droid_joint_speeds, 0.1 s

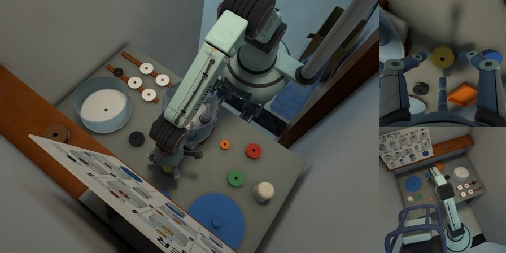R joints -2 26 89 -1 54 1, 520 14 49, 0 0 -100, 100 2 0, 72, tips 0 -44 147, 38 22 146, -38 22 146. Torso joints 155. Base. Camera 713 192 916, -36 -22 -91, -62 79 6

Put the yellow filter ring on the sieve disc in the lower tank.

[0.00, 0.07, 0.04, 0.00, -0.11, 0.00, 0.50, 0.000, 0.000, 0.000, 0.000, 0.000, 0.000, 0.000, 0.000, 0.000, 0.000, 0.000, 0.000, 0.00]
